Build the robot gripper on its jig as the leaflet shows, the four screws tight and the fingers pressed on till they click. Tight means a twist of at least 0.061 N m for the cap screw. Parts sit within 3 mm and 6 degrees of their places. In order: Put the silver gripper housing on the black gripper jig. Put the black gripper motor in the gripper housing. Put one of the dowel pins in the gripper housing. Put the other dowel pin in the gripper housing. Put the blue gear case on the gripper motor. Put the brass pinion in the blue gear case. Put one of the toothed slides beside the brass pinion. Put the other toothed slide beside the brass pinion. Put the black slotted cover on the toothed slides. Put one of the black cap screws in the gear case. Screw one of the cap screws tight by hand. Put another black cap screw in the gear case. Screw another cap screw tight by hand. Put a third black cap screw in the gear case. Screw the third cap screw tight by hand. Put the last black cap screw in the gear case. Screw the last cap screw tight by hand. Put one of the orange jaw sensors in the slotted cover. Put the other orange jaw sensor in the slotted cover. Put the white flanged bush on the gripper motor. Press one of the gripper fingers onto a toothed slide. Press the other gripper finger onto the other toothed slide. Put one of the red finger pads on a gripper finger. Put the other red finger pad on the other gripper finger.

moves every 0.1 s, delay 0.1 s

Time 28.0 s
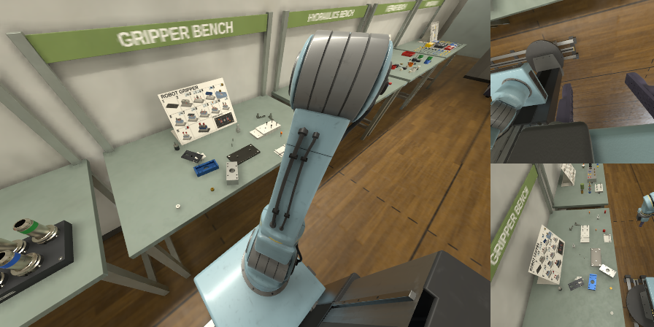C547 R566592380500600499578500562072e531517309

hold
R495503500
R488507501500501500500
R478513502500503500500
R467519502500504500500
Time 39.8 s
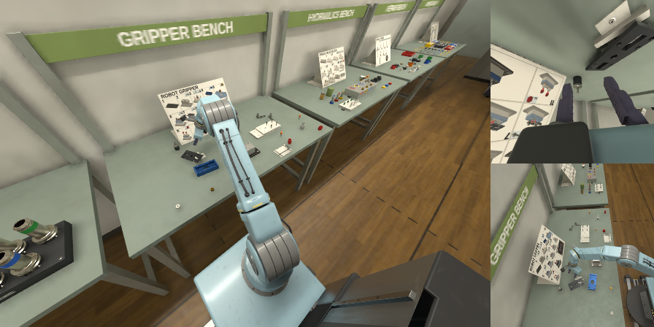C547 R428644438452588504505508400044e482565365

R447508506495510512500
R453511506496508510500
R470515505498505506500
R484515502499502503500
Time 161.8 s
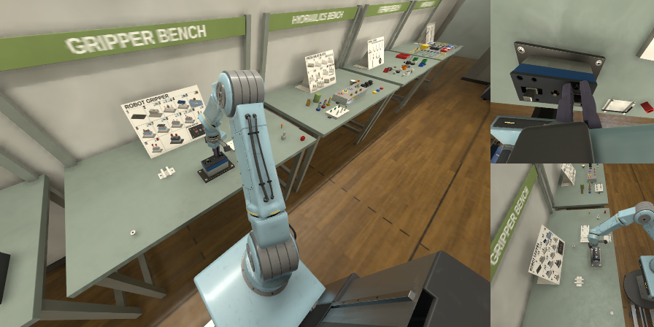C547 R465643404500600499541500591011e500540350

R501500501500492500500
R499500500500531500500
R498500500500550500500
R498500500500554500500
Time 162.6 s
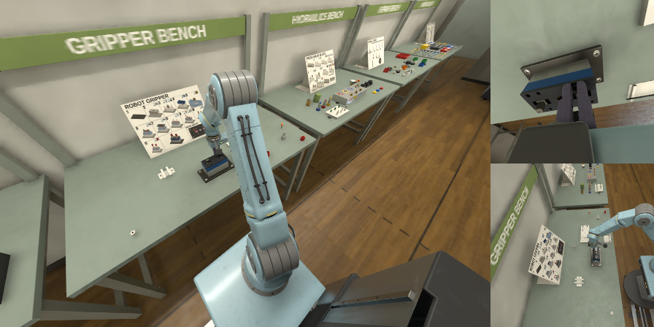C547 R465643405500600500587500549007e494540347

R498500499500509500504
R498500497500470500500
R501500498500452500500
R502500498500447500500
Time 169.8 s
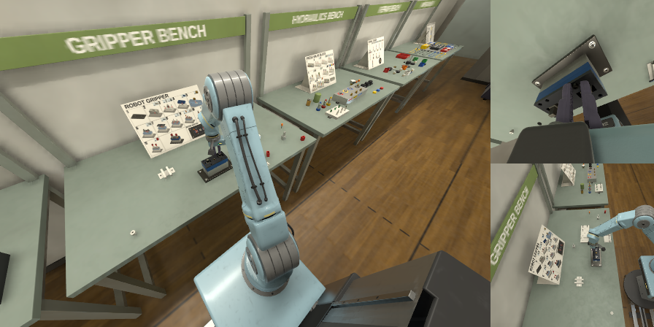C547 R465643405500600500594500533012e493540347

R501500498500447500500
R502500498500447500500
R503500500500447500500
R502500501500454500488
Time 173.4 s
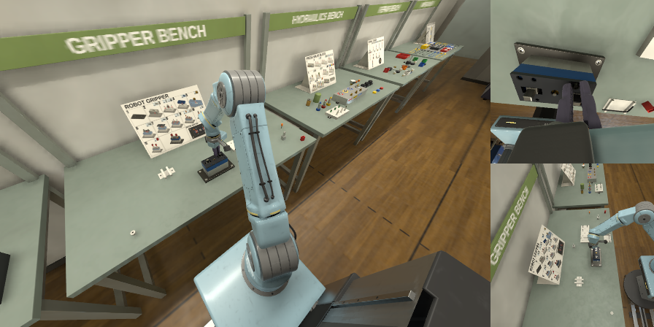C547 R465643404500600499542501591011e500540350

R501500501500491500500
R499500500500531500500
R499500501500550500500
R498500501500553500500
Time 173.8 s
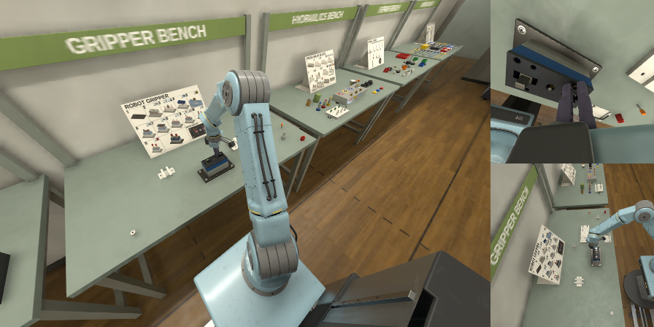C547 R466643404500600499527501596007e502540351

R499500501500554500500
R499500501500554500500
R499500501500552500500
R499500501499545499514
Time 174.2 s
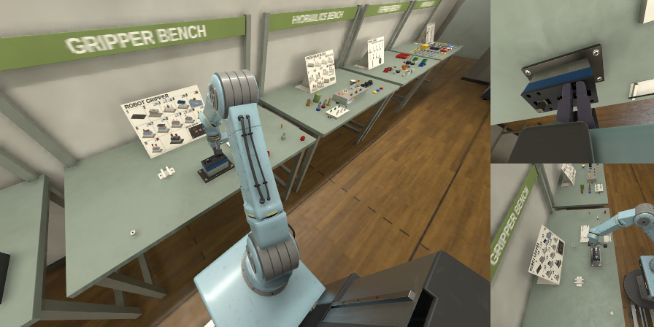C547 R465643405500600500589500546006e494540348

R499500500499508500505
R499500498500469500500
R501500498500450500500
R500500498500447500500
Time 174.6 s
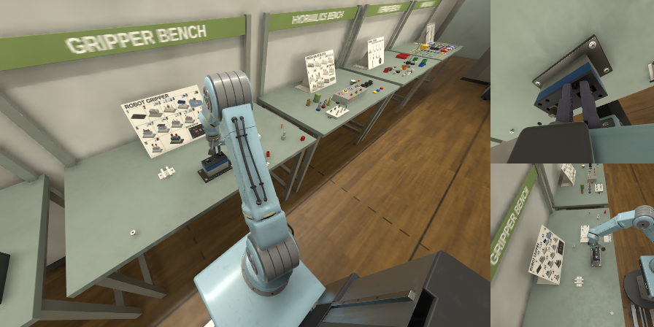C547 R465643405500600499594500533011e492540347

R502500499500446500500e521501508
R502500499500447500500
R502500500500447501500
R502500500500451501500
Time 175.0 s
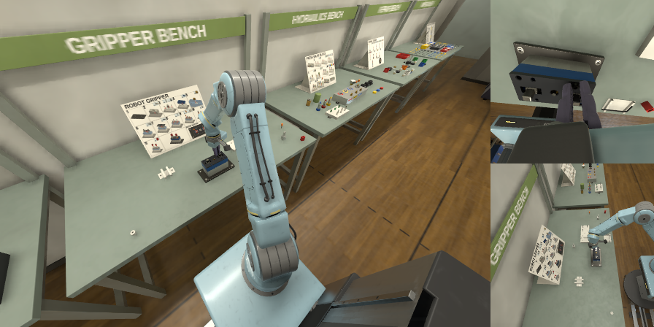C547 R465643404501600499542501591011e500540350

R502500500501469500500
hold
R500500500500499500500
hold
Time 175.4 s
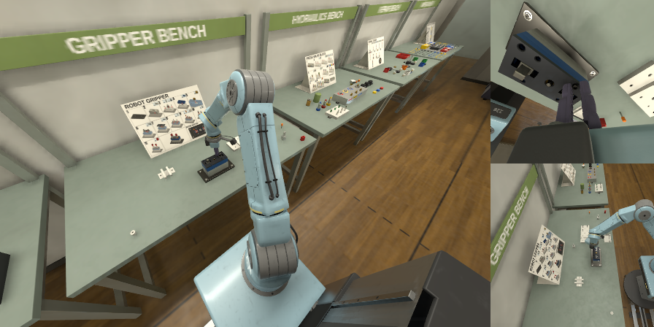C547 R466643404500600500495500600011e505541352

hold
R499500500500523500489
R499500500500545500500
R498500501500552500500
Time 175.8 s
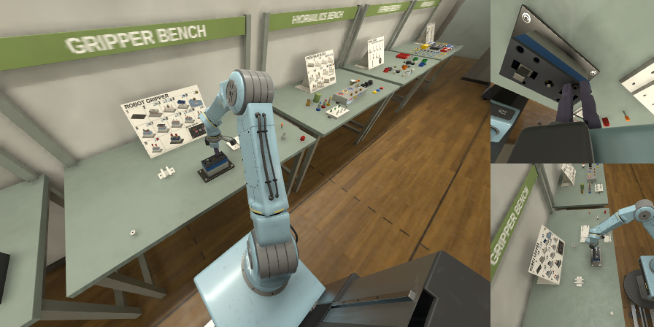C547 R466643404500600499509501600011e504540352

R498500501500553500500
R498500501500553500500
R498500501500552500500
R498500501499553500500
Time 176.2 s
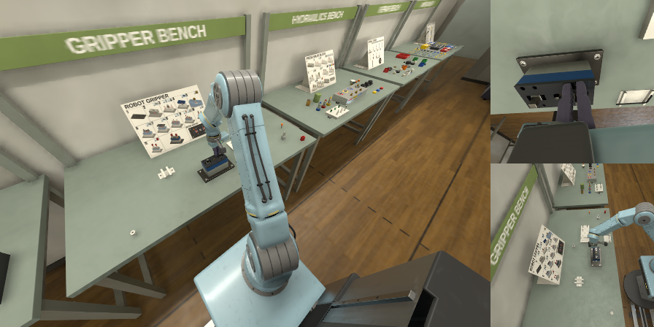C547 R465643405500600500577500564006e497540348

R499500501499545500515
R498500500500509500505
R499500499500468500500
R501500499500450500500
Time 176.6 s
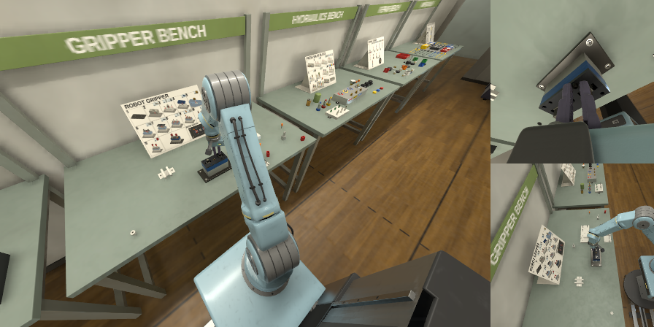C547 R465643405500600500599500516011e491540346

R501500498500447500500
R502500498500447500500
R503500498500447500500
R502500499500447500500
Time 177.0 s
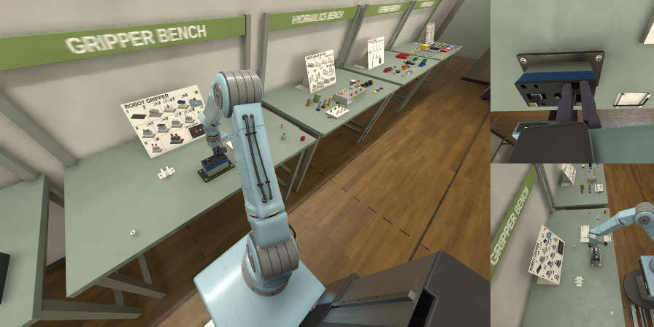C547 R465642404500600499559500581011e498540349

R501500500500454500489
R501500501500492500500
R499500501500532500500
R498500501500550500500
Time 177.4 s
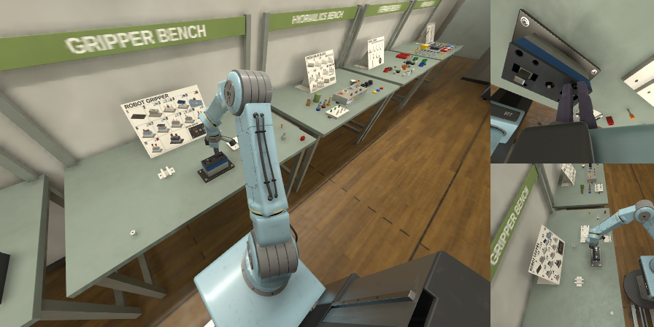C547 R466643404500600499511501599007e503540351

R498500501500553500500
R499500501500553500500
R499500501500552500500e486499495
R499500501500553500500
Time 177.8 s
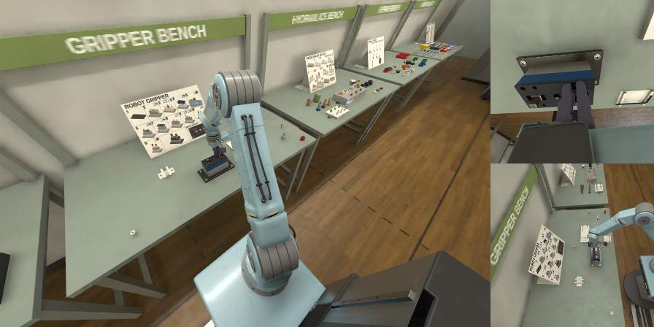C547 R465643405500600499577500564006e496540348

R499500501499546500514
R498500500499508500505
R498500498500469500500
R501500498500450500500
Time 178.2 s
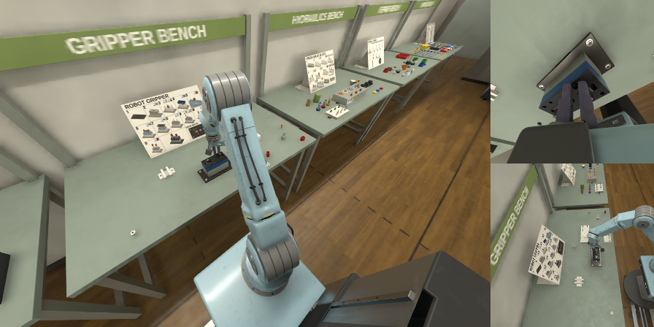C547 R465643405500600499599500517011e492540347

R502500498500446500500
R502500499500447500500
R502500499501448500500
R502500499501447500500
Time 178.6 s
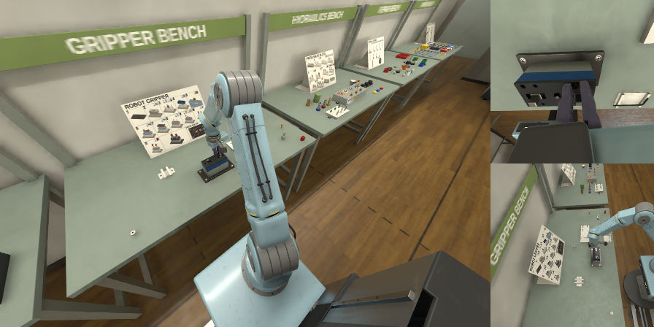C547 R465643404500600499559501581011e498540350

R502500500500455500489
R501500501500492500500
R499500501500531500500
R498500501500549500500
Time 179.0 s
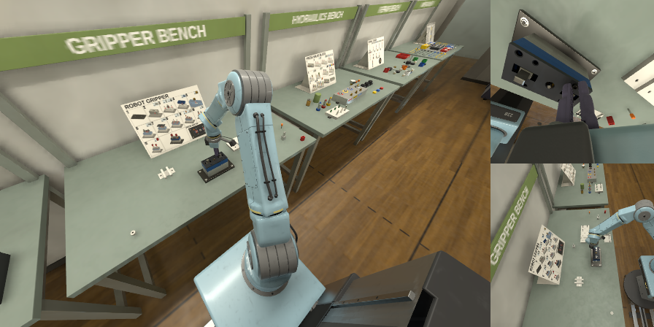C547 R466643404500600499511501599008e503540351

R498500501500553500500
R499500501500554500500
R499500501500554500500
R499500501500553500500
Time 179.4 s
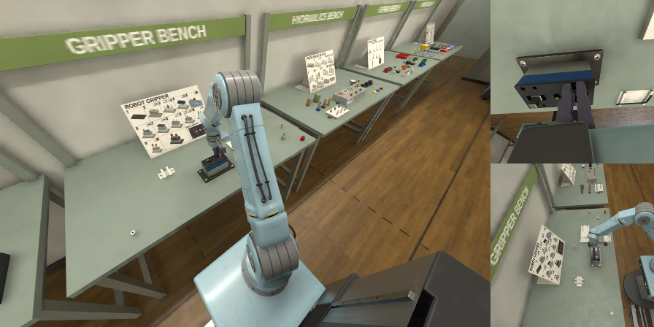C547 R465643405500600500577500563006e496540348

R499500501499548500515
R499500500499523500505
R499500500500496500500
R500500500500484500500
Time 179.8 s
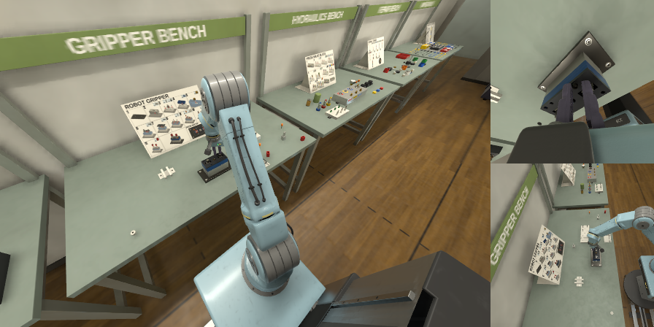C547 R465643405500600499600500507014e490540346

R500500499500482500500e509500504
R500500499500482500500
R500500499500480500500
R500500499500468500500
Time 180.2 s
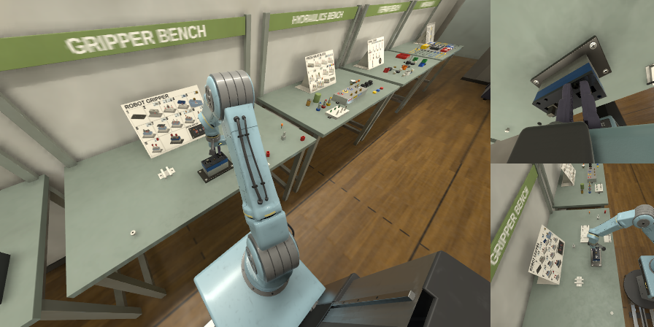C547 R465643405500600499595500532011e493540347

R501500498500455500500
R502500498500448500500
R502500499500447500500
R502500500500447501500
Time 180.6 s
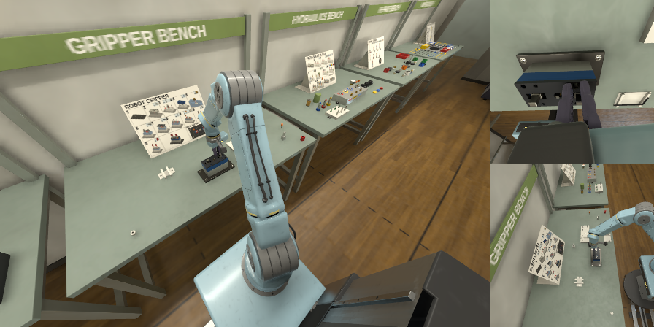C547 R465643404501600499559500581011e499540350

R502500501500455501489
R501500501500492500500
R499500500500531500500
R499500501500550500500
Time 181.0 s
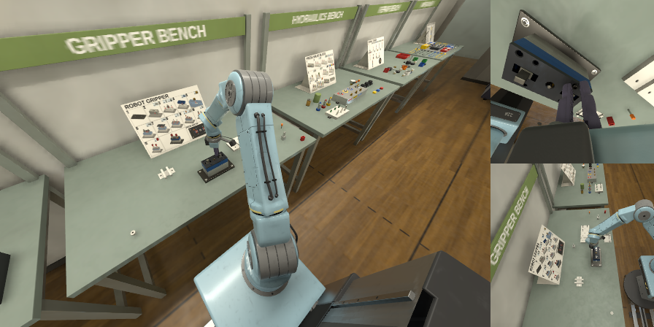C547 R466643404500600499511501599011e503541352

R499500501500553500500
R498500501500553499500
R499500502500551499500
R500500500500488500500
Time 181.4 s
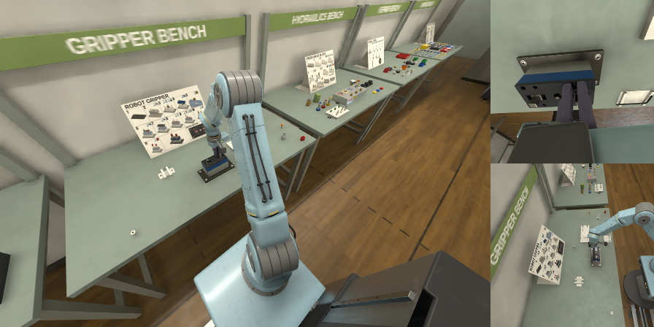C547 R465643404500600499577500564007e496540349

hold
hold
hold
hold
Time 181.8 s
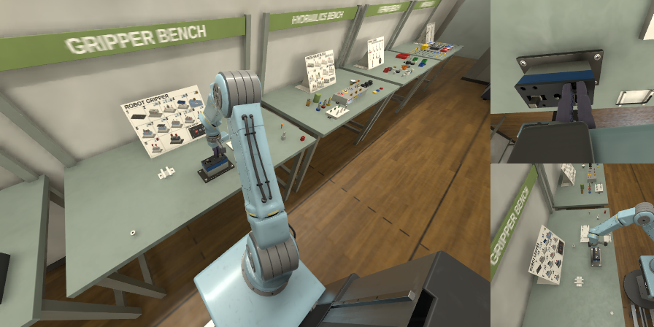C547 R465643405500600499570500571006e497540349

R500500498500479500514
R501500497500458500505
R502501498500450500500
R502502500500453501488
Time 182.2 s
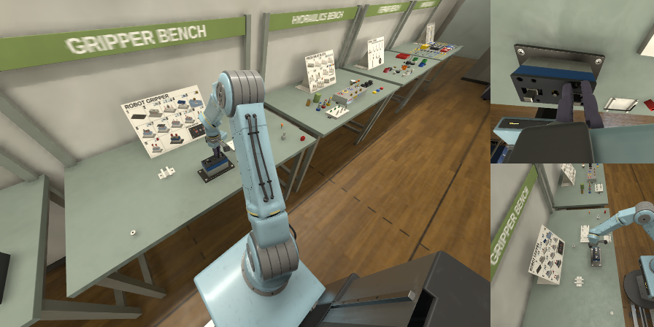C547 R465643404500600499545501589011e500540350

R501501501500471501500
R501500500500490500500
hold
R500500499
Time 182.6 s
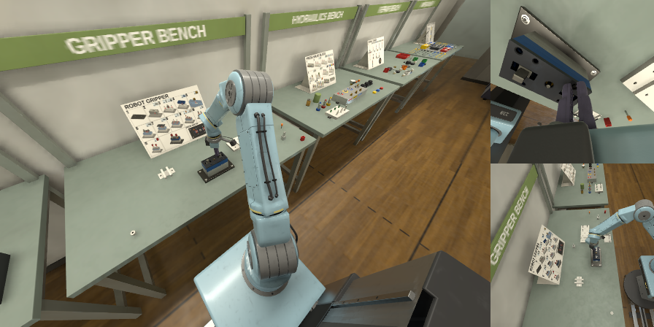C547 R466643404500600499501501600007e504541352

hold
hold
R499500499500515500500
R499500499500529500500
R499500499500535500500
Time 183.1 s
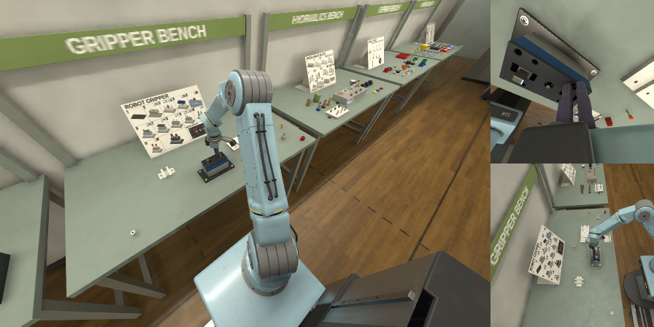C547 R466643404500600500509500600006e503541351

R499500499500534500500
R499500499499526500500
R499500499499517500500
R500500500500495500500
